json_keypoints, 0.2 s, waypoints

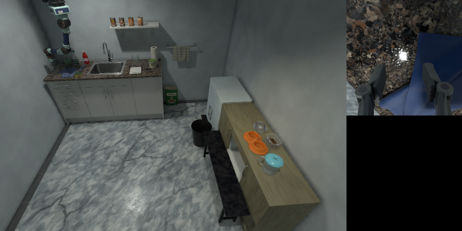R 339 237 224, 0 0 -100, 38 -93 0, 50. Base. Camera -2721 851 1395, 54 -55 -64, -72 -70 -1
{"arm": {"points": [339.7, 236.7, 344.5, 326.1, 269.4, 224.6, 352.4, 204.4, 224.4]}, "base": [0.0, 0.0, 0.000]}

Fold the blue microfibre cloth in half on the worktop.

{"arm": {"points": [360.5, 210.8, 301.8, 350.9, 244.0, 181.6, 370.0, 176.5, 182.0]}, "base": [-0.3, 0.2, 0.000]}
